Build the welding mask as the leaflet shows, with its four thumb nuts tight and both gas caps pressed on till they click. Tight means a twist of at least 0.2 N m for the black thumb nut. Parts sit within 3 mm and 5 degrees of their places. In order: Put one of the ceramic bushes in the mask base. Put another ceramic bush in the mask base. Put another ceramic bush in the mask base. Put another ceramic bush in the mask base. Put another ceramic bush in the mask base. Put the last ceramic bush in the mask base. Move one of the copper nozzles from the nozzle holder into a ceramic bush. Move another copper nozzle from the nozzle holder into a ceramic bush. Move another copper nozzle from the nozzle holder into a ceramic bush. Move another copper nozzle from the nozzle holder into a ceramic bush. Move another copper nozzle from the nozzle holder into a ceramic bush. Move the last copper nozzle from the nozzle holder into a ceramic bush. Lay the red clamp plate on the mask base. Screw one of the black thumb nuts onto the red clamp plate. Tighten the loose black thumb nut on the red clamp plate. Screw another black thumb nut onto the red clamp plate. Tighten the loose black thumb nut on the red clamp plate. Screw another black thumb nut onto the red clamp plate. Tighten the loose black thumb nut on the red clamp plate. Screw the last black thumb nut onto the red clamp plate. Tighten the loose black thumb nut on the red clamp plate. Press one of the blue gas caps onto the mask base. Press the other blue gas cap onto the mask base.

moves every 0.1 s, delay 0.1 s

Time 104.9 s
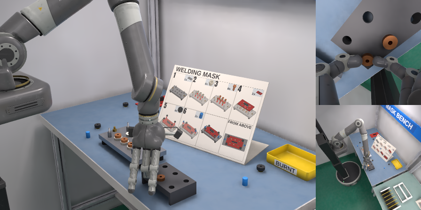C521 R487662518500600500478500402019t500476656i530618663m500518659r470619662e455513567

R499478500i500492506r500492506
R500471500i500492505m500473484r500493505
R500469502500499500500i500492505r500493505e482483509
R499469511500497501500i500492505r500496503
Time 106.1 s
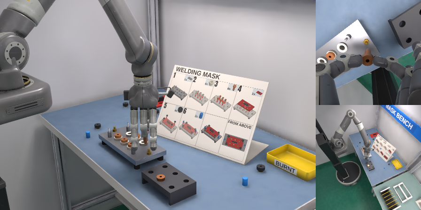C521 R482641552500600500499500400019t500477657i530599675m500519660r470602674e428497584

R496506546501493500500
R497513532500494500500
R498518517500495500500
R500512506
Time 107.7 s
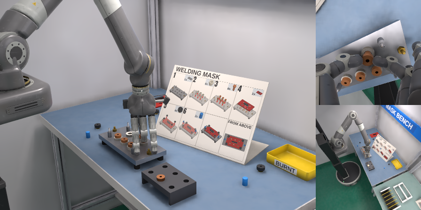C521 R480657570501600502511502401019t500477657i530599675m500519660r470602674e429505592

hold
hold
hold
Rt500509496m500485493r500503498
R500499500t500500501m500499500r500501500
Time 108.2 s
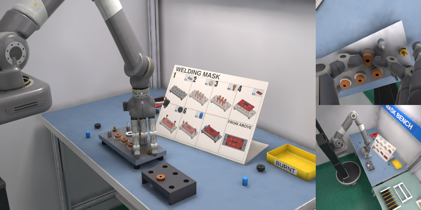C521 R480658570501600502511502401019t500477657i530599675m500519660r470602674e431506592

Rt500498500m500501500
R500498500t500497499m500502499
R500496500t500496499i500502499m500505499r500502499
R500495500t500492500i500513492m500510500r500512492
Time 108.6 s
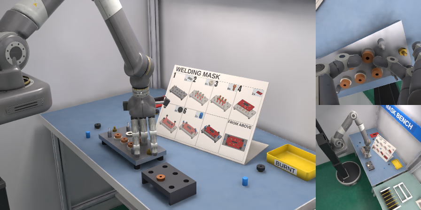C521 R480657570501600502511502401022t500475657i530599675m500520659r470602674e430506592

R500493500t500494501i500514491m500509501r500516489
R500492500i500514491r500512491
Ri500513491r500507495
R500499500i500511491r500505496
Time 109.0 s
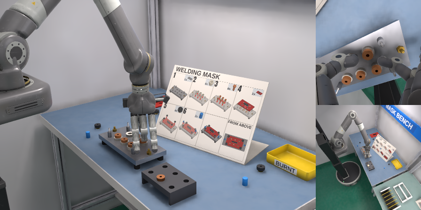C521 R480654570501600502511502401037t500468658i530615665m500529660r470615666e428504592

Rr500505496
Ri500505496r500505496
R500498498i500505496r500505496
R501492491500502500500r500505496
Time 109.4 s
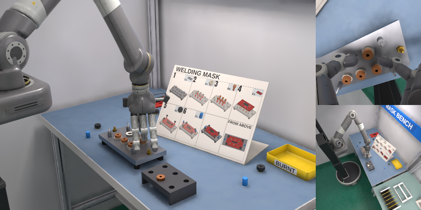C521 R480654570501600502511502401038t500468658i530622660m500529660r470619662e428504592

R503487481500504501500r500505495
R506491467500505501500
R509498454499506500500i500502498
R510500449499507500500e523505481
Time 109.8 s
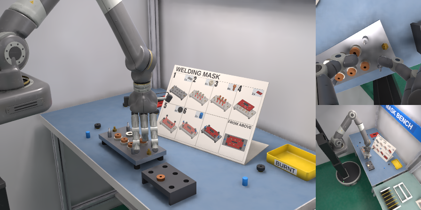C521 R482650559501600502504502400038t500468658i530623659m500529660r470623658e430501588

R509500448500507500500e524506479
R509500448500507500500e524506476
R510500448499507500500
R510500448499507501500i500503497
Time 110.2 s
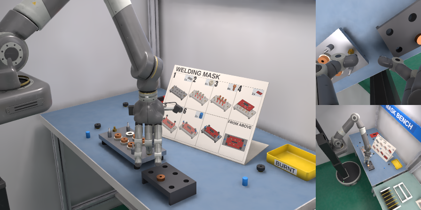C521 R488650536501600502494502400038t500468658i530623659m500529660r470624657e441504579

R509500449499507500500
R509502449499507500500
R508507453500507500500
R506515467500505500500
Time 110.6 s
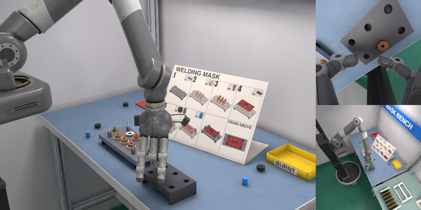C521 R493651514500600501483501402038t500468658i530622659m500529660r470624657e452508568

R503519483499504500500
R501513495
hold
R500500500
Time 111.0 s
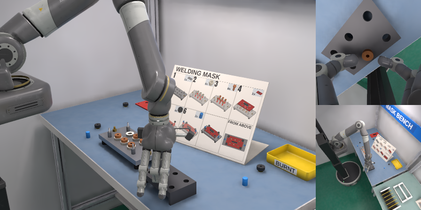C521 R494658507499600500478500402038t500468658i530622659m500529660r470624657e459514562

hold
R500501500t500505500i500502498m500496500
R501507501t500506500m500495500
R501513500m500495500
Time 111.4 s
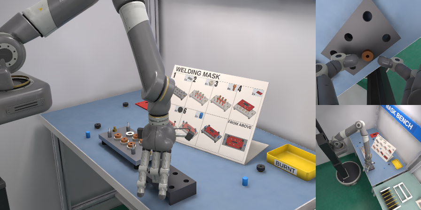C521 R494658507500600500478500402035t500470658i530622659m500528660r470624657e459514562

R501511500i500503497m500495500
R500505500500500499500t500503500m500495500
Rm500495500
R499502500t500503500m500501500
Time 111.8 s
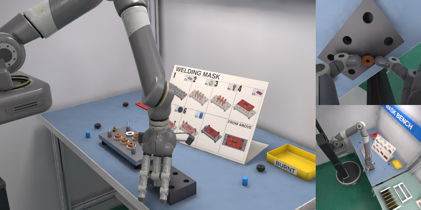C521 R495661507501600500478500402024t500474658i530621660m500522660r470624657e461517561

Rt500499500m500499500
Rt500505497i500502498m500489495r500497503
Rt500511494i500498501m500479489r500494505
Rt500516491i500494504m500473484r500493506
Ri500493505m500476486r500492506
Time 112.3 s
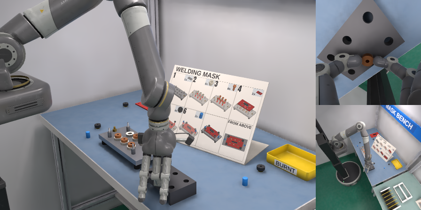C521 R495662507501600500478500402020t500475657i530619662m500519658r470622659e461517561

Rt500516493i500495504m500476487r500492506
R500498500t500517492i500498501m500474485r500492506
R500489500r500492505
R500478500t500515493i500500499m500475486r500492505
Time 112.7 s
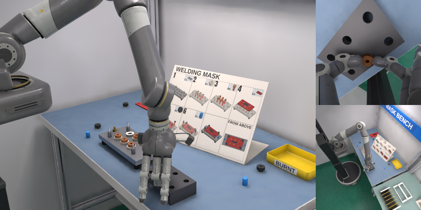C521 R495662507501600500478500402019t500477657i530608670m500519659r470613666e461517561

R500470500t500511494i500501499m500480489r500492505
R499468502500499500500t500508497i500502499m500485493r500492505
R497469511500491501500t500509496m500483492r500492504
R494471523500483501500t500511495i500505497m500481490r500492504
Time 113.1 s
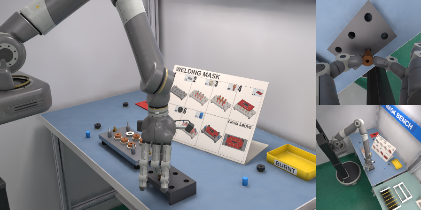C521 R495650507501600500479500402019t500476657i530602674m500519659r470603672e455509562

R490481535500479501500t500514493m500478487
R486493545500477501500t500515492i500503498m500476486r500496502
R486499549500477501500t500517491m500474484
R486500550500477501500m500474483
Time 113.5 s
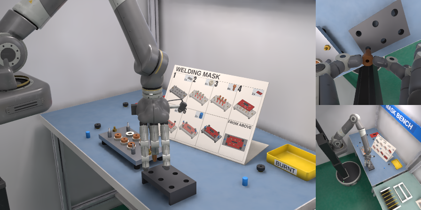C521 R490642521500600500509500400019t500476657i530606671m500518659r470596676e443498568

R485500549501476500500t500518491m500472483
R486500549501477500500e478490514
R486500549501477501500e479493516
R485500550501477501500
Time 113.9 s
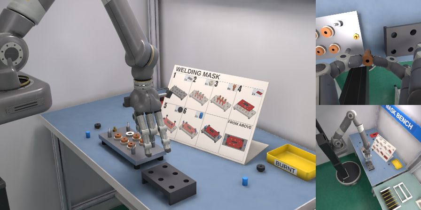C521 R482642543500600500544500410018t500477657i530606672m500519660r470595676e432493574

R486499549501477501500
R486499548500476501500
R486500549500476500500
R486500550501477500500
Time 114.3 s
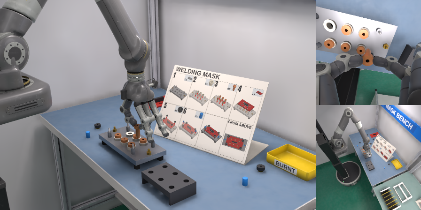C521 R475641564499600500573501432018t500477658i530606672m500519660r470595676e423490579

R486502548501478500500
R487505544501478500500
R491513532501482501500
R495518517501488501500
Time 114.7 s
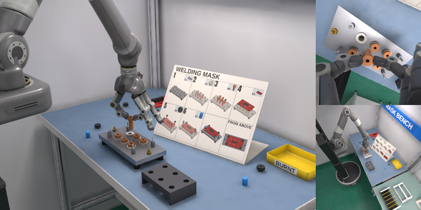C521 R468643585499600500592501461018t500477658i530606672m500519660r470595676e416490584

R498512506501494500500
R500503501
hold
hold
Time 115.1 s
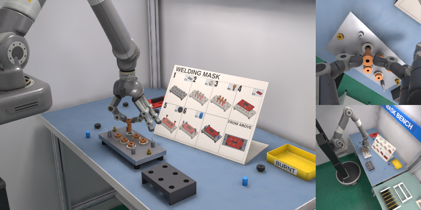C521 R466648590499600501596502473018t500477658i530606672m500519660r470595676e419493587

hold
R500500499
R500501500
R500504501499500501500
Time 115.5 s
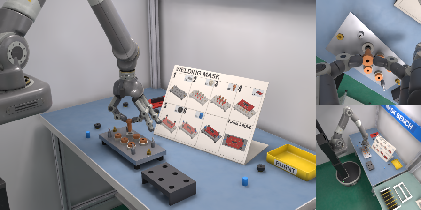C521 R466648590499600501596502472018t500477658i530606672m500519660r470595676e419492586

R501506501
R501507500
R500509499
R500512500
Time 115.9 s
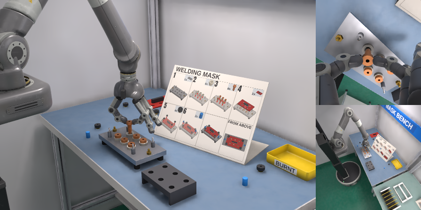C521 R466650590498600500596502472018t500477658i530606672m500519660r470595676e420495588

R500515501
R500516500
R500511499
R499505499
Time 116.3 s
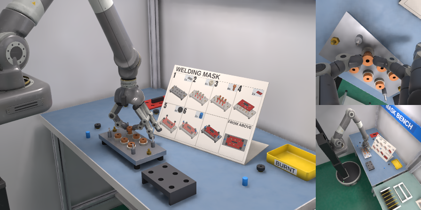C521 R466657590498600500596502472018t500477658i530606672m500519660r470595676e425499589

hold
Rm500471481
hold
Rt500509496i500501499m500484492
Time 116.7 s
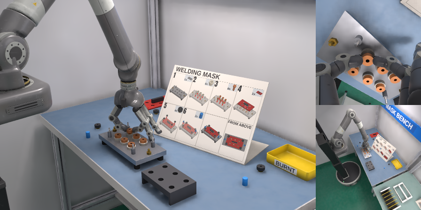C521 R466658590498600500596502472018t500477658i530606672m500519660r470595676e426499589

R500499500t500501500i500501500m500499500
Rt500498500m500501500
R501499500t500497499m500502500
R501497500t500496499m500503499
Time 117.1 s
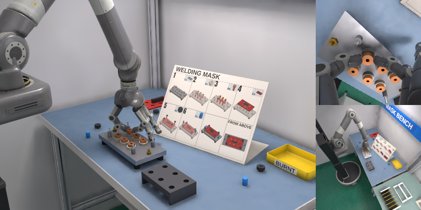C521 R466658590498600500596502472021t500475658i530606672m500520661r470595676e426499589

R500495500t500493500i500505497m500509500r500509496
R499494500i500511492m500509500r500517491
R500493500t500495500i500512491r500519489
R500493500i500507495r500515490
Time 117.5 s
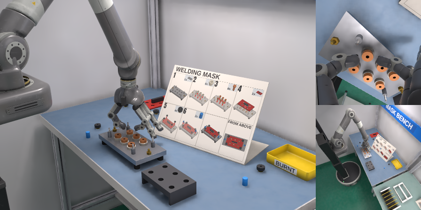C521 R466656590498600500596502472035t500470658i530613667m500528660r470606671e424498589

Rr500512491
Ri500505496r500510491
Ri500507494r500508493
Ri500506494
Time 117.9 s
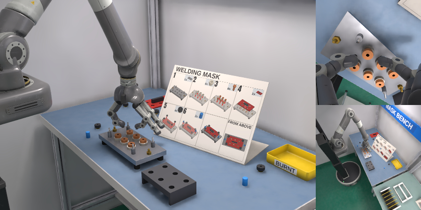C521 R466654590498600500596502472039t500467657i530619662m500530660r470621660e423497589

R500495500500500499500
R500486500500500498500i500503497
R499484500i500505496
R499492499i500505496
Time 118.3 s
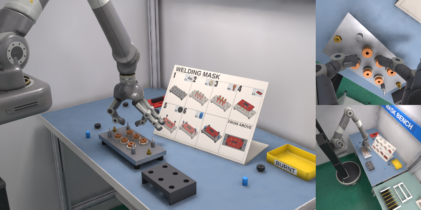C521 R466650590500600500596500472039t500467657i530620661m500530660r470624657e421495588

Ri500504496
R501500500i500501499
Ri500501499
Rt500498503i500503497m500503502
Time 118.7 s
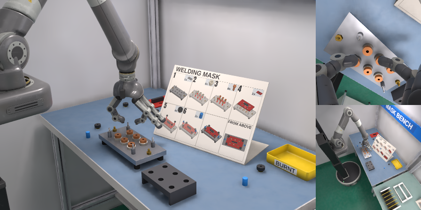C521 R466649590500600500596500472039t500467657i530623659m500530660r470624657e419493587

Rt500489512i500503497m500515512
Rt500464521m500537519
Rt500448517m500546516
Rt500454507m500540506
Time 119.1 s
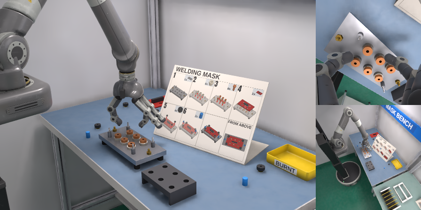C521 R466649590500600500596500472084t500447674i530622659m500555677r470624657e419493587

Rt500472499m500524500
Rt500487497m500514498
Rt500494498
hold
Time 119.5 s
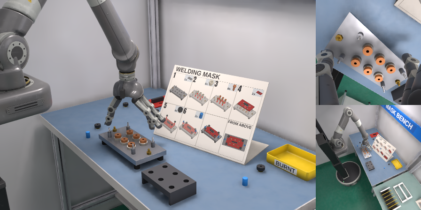C521 R466649590500600500596500472152t500409677i530622659m500589678r470624657e419493587

R497494501t500507499i500502498m500491500
R493484504t500511499m500488500
R483480510t500511499m500489499
R470485516t500509499i500503497m500490499e467487504
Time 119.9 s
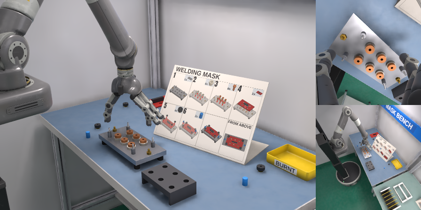C521 R464645591500600501596500472140t500417676i530622660m500580679r470624657e416491586

R461492521t500508500m500489500
R458497523t500507500m500488500
R459500522t500507500m500487500
R459500522t500507500m500488500
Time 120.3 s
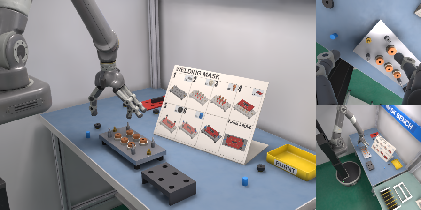C521 R447641600500600500596500472118t500426676i530621660m500567678r470624657e402486587

R462503520t500507500m500488500
R468509517t500508500m500488500
R479510511t500508500m500488500
R491505505t500509500m500488500
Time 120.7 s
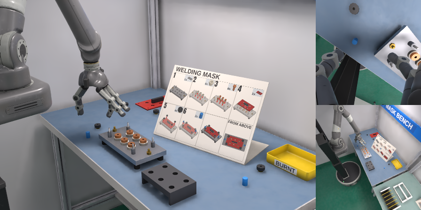C521 R431644607500600500596500472096t500433676i530621660m500553678r470624657e391486589

Rt500510500m500488500
Rt500510500m500488500
Rt500510500m500488500
Rt500509500m500488500
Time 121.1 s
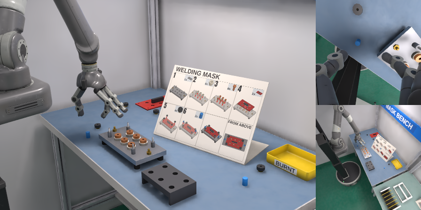C521 R430645608500600500596500472072t500444676i530621660m500539678r470624657e391486590

Rt500511500m500489500 B499500505
Rt500511500m500495500 B498500516
Rt500512500m500496500 B497500529
Rt500512500 B496500540
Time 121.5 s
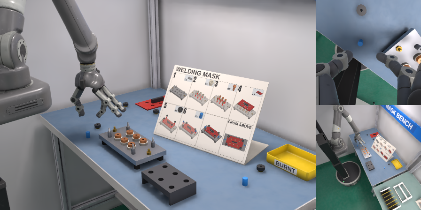C521 R426645609499600500597501475049t500455676i530621660m500528678r470624657e389486590

Rt500513499m500498500 B495500550
Rt500509500 B495500559
R499500500500499499500t500506498i500502498m500489497r500498502 B494500566
Rt500502500i500504496m500499500r500501500 B493499571
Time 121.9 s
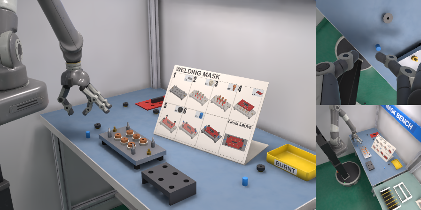C521 R410645616500600500600500491035t500468676i530621660m500526678r470624657e378486591

Rt500505499i500503497m500494499r500500501 B492499575
Rt500513497i500501499m500486495r500495504 B492499576
Rt500500501i500505496m500503500r500500499 B493499574
Rt500500501i500503497m500508502r500502498 B493499571
